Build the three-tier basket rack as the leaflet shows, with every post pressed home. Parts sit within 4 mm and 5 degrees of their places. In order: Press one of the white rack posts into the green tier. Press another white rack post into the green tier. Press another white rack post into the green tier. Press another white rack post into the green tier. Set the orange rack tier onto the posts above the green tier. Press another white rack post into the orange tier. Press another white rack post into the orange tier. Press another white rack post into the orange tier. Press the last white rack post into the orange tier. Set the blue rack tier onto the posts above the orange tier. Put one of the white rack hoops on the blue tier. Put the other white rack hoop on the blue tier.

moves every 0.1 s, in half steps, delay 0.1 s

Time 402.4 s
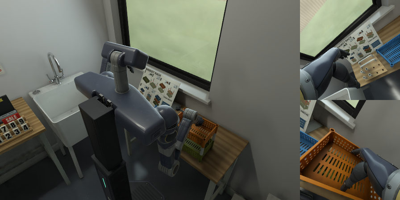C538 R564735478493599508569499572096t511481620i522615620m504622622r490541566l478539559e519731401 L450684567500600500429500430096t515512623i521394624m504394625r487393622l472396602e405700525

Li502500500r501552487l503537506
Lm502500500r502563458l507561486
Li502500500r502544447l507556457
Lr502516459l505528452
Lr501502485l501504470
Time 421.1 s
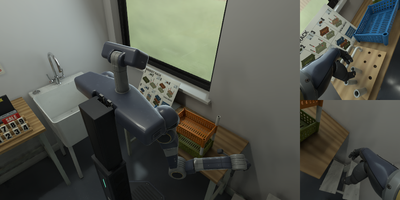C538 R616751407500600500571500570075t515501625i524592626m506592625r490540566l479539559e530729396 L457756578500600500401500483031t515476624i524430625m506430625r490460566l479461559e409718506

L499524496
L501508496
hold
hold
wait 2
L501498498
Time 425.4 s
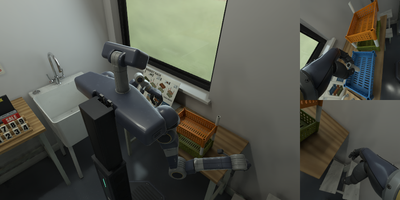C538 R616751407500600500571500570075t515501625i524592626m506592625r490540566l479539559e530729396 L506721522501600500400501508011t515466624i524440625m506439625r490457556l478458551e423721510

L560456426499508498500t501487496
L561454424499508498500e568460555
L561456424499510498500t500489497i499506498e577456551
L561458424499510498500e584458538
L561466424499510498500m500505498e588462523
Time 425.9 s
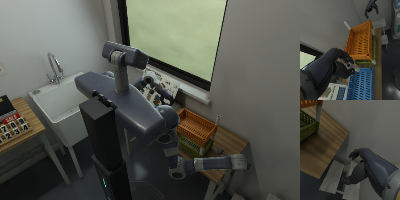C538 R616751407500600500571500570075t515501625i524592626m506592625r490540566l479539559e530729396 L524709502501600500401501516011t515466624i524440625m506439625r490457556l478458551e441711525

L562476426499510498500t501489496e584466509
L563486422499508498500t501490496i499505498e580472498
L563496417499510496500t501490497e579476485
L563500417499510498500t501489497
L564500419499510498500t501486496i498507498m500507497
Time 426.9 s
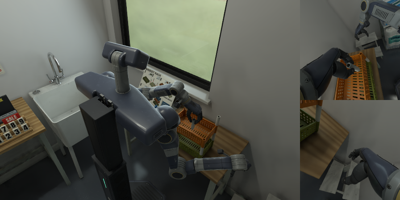C538 R616751406500600500571500570075t515501625i524592626m506592625r490540566l479539559e530729396 L561704457502600499406503535011t515466624i524440625m506439625r490457556l478458551e486694516

L555500438499508498500t501488496i499507498
L544500450499506498500m500506498
L531500464499504498500i499506498
L517500480499502498500t501488496
L506498492
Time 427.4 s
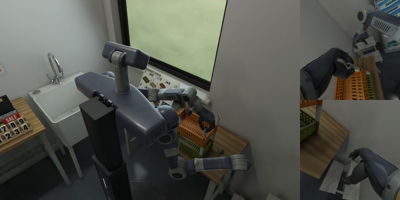C538 R616751406500600500571500570075t515501625i524592626m506592625r490540566l479539559e530729396 L574704442503600499408503540011t515466624i524440625m506439625r490457556l478458551e498687505

Lt501489496
hold
hold
Lt501487496
Lt502486496i498507498m499507497
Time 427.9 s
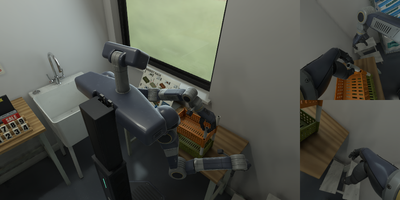C538 R616751407500600500571500570075t515501625i524592626m506592625r490540566l479539559e530729396 L575704442503600498409504540011t515466624i524440625m506439625r490457556l478458551e499687504

hold
hold
L494498502t501487496
hold
Lt501488496m501506497
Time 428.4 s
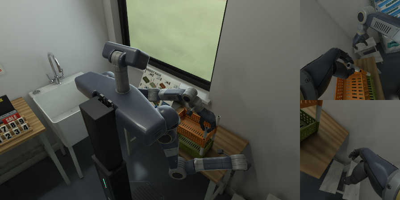C538 R616751406500600500571500570075t515501625i524592626m506592625r490540566l479539559e530729396 L574704442503600498409504540011t515466624i523440626m505439625r490457556l478458551e499687504

L496500501
Li499507498
Lt500488497
L496504501498502499500
L496508501
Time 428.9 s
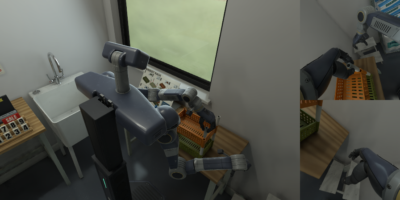C538 R616751406500600500571500570075t515501625i524592626m506592625r490540566l479539559e530729396 L574705442503600498409504540011t515466624i523440626m507439625r490457556l478458551e498687504

L497508503496500501500t501489496i499505498m499505498
L497508503
L496510501t500491497m500504498
L496510499t500490497
L496510501t501487496i499507498m500506498
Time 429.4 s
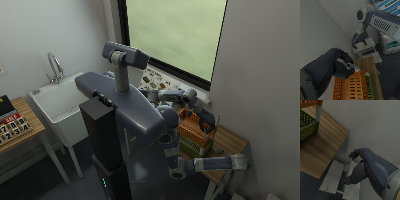C538 R616751407500600500571500570075t515501625i524592626m506592625r490540566l479539559e530729396 L574708443503600496409504541011t515466624i523440625m506439625r490457556l478458551e497690505

L496510501t501485495m499507497
L498510501
L498510499
L496510499
L496510499t501486496
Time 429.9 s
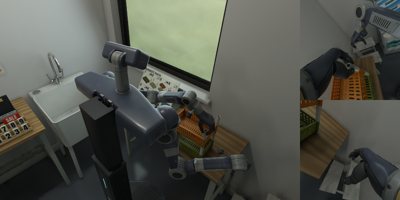C538 R616751407500600500571500570075t515501625i524592626m506592625r490540566l479539559e530729396 L574711443503600496409504541011t515466624i524440625m506439625r490457556l478458551e496691504

L498510501
L496514501500500500500
L496518501
L496498501
hold
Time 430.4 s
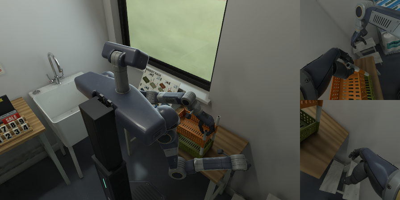C538 R616751406500600500571500570075t515501625i524592626m506592625r490540566l479539559e530729396 L574712443504600495409506541010t515465624i524440625m506439625r490457556l478458551e495692505

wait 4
Lt500493498i499504499m500503499
Lt500501500i500501500m500501500
Lt500502500i500498500m500498500
Lt500503500i500497500m500497500
Lt500503500i500496500m500496500
Lt500508500i500492500m500492500r500501502l500501501
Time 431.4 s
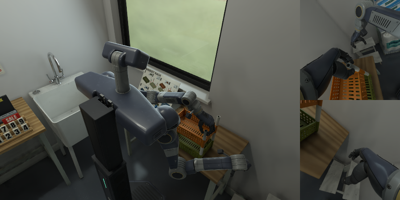C538 R616751406500600500571500570075t515501625i524592626m506592625r490540566l479539559e530729396 L574711443503600496409504541015t515468624i524438626m506437625r490457556l478458551e496692504

Lm500494500r500500504l501502505
Lr500501504l500501503
Lt500503500m501499500r500502506l501502505
Lr500502505l500501504
L496492499r500501504
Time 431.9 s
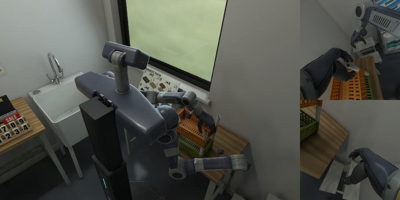C538 R616751407500600500571500570075t515501625i524592626m506592625r490540566l479539559e530729396 L574712443503600496409504541030t515475624i524430626m506430625r490458561l478460555e496692504

L496478499r500500502
L496462501r500500502l500500501
L493446506
L474452524l501500501
L449478552500498500500
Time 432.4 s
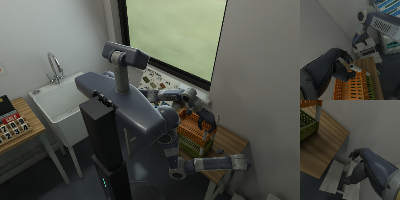C538 R616751407500600500571500570075t515501625i524592626m506592625r490540566l479539559e530729396 L574706443503600496409505541031t514476624i524430626m507430625r490460565l478461559e497689505

L429506571e443532556
L422522577500498500500e429542556
L422528577500498500500e422548546
L420532575501498502500e415550537
L422532575501496502500e411548530
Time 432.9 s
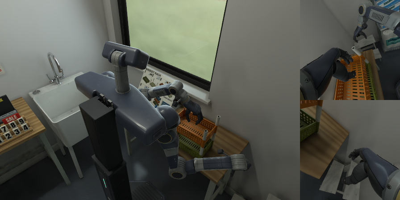C538 R616751407500600500571500570075t515501625i524592626m506592625r490540566l479539559e530729396 L556705461504600496408506539031t514476624i524430626m507430625r490460566l479461559e482698518

L422530575501496502500
L422530577501496502500
L422532577501496502500
L422532577501494502500
L422532575501494502500e402536478
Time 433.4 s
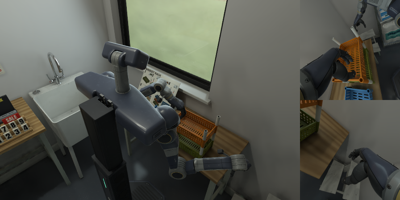C538 R616751407500600500571500570075t515501625i524592626m506592625r490540566l479539559e530729396 L536713482504600496406505535031t514476624i524430626m507430625r490460566l479461559e455711521

L422532575501494502500
L424530576502494501500
L424528574503494503500
L424528574501494504500
L424530574501492502500
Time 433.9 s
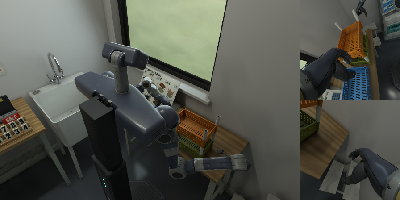C538 R616751407500600500571500570075t515501625i524592626m506592625r490540566l479539559e530729396 L515722503503600497404504529031t514476624i524430626m507430625r490460566l479461559e430721511

L424532574501490502500e456516448
L423532572501490502500
L421532573501490502500
L421530573501488502500
L423530572501488504500
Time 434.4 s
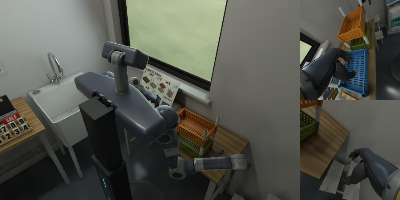C538 R616751407500600500571500570075t515501625i524592626m506592625r490540566l479539559e530729396 L494730524503600497402504520031t514476624i524430626m507430625r490460566l479461559e420726496

L426528574503488503500
L426528574502490501500e474490503
L426528574501488502500
L424528574501486502500
L425528572502486501500
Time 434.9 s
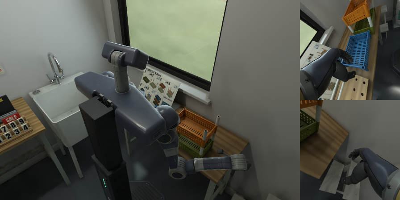C538 R616751407500600500571500570075t515501625i524592626m506592625r490540566l479539559e530729396 L475738542502600498401502510031t514476624i524430626m507430625r490460566l479461559e414725493

L427526571502484501500
L427526571502484501500e473480520
L426526574502484501500
L426526574501484502500
L427526571501484504500
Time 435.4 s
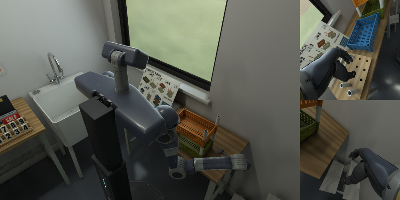C538 R616751407500600500571500570075t515501625i524592626m506592625r490540566l479539559e530729396 L452746565501600499400501494031t515476624i524430626m507430625r490460566l479461559e407720498

L437536562503486503500
L453552545502490501500
L471558523
L488550508502498501500
L498534499
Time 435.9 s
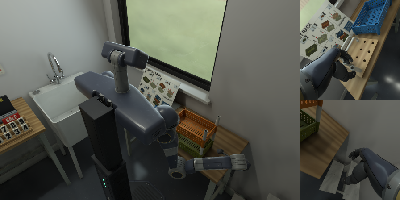C538 R616751407500600500571500570075t515501625i524592626m506592625r490540566l479539559e530729396 L437758580500600499401500483031t515476624i524430626m507430625r490460566l479461559e405717504

L501516498
L501504498
hold
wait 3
L501498498
hold
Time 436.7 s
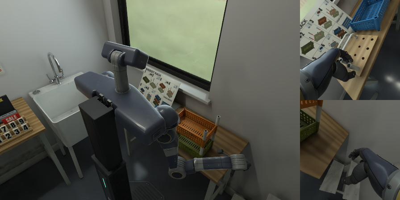C538 R616751407500600500571500570075t515501625i524592626m506592625r490540566l479539559e530729396 L437763580500600500401500483031t515476624i524430626m507430625r490460566l479461559e406718503

L501500496
hold
L499498498
hold
Lt500492500i500509500m500508500
Lt501497500i500503500m500501500
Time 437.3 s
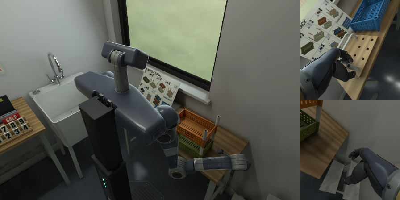C538 R616751407500600500571500570075t515501625i524592626m506592625r490540566l479539559e530729396 L438763580500600500401500483031t515476624i524430626m507430625r490460566l479461559e406718503

Lt502485497i499508498m499507498r500500498l500500499
Lt500496500i500506499m500505500r500501500l500501500
Li500505500m500504500
Lt499503501i500499501m500499501r500500501l500500501
Lt501486495i499503498m500503498r500499499l500499499
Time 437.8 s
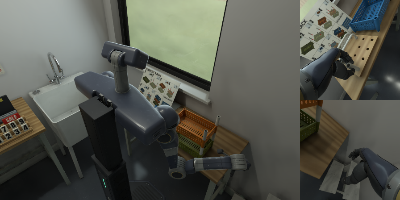C538 R616751407500600500571500570075t515501625i524592626m506592625r490540566l479539559e530729396 L438763580500600500401500483015t515468624i524439625m506437625r490460566l479461559e406718503

Lt503474490i498510496m499510495r500500497l500500497
L499496498t504469486i498516494m499516493r500500497l501500497
L498488499t503471487i497517494m499517493r500500497l501500497e490496503
L498476499r500500497l501499498
L499462498t503473487i497515494l500500498
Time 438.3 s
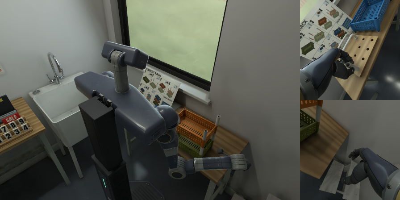C538 R616751407500600500571500570075t515501625i524592626m506592625r490540566l479539559e530729396 L438762580500600500401500483010t516464623i524440625m505438624r490460563l479461556e405717503

L505456496t502474489i498513495m500514494r500500497l500500498
L516458491t502477490i499512495m500512494l500500498
L536462479499500498500t501479492i498511496m500511495r500499497l500499498
L556464465t501481493i499510497l500499498
L574466454t501482493i498509497m500510496r500499498
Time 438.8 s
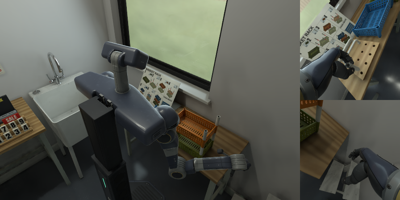C538 R616751407500600500571500570075t515501625i524592626m506592625r490540566l479539559e530729396 L440753579500600500401500483010t516464623i524441625m505438625r490460559l479460553e405717503

L583464447t501483493i499508497m500509496l500499499e520516482
L586462446t501483494r500499499l500499499e519514486
L587462448499500498500t501484494i499507497e521512494
L586462450r499499499l500499499e523510500
L583460449t501483494r499499499e520506505
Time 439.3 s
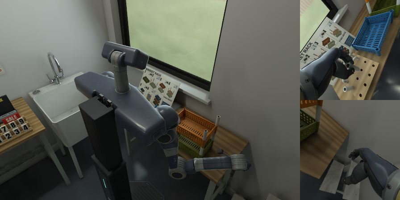C538 R616751407500600500571500570075t515501625i524592626m506592625r490540566l479539559e530729396 L465742564500600500402500483010t515465623i524441624m505438625r490459557l479459551e411722499

L583460449499500498500t501482493i498508497e520502511
L582464451t501481493m500510496r500499499e520500519
L582464453e520496527
L584460453i498509497e523490535
L582460453501500498500e526486540
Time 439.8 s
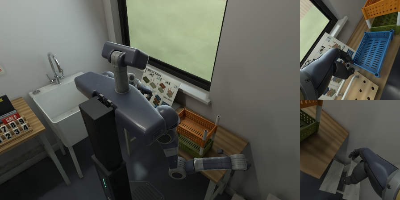C538 R616751407500600500571500570075t515501625i524592626m506592625r490540566l479539559e530729396 L488732551501600500402501483010t515465623i524441624m505438625r490457556l478458551e416722503

L579462456
L579464456
L582462453
L584462451
L583462449
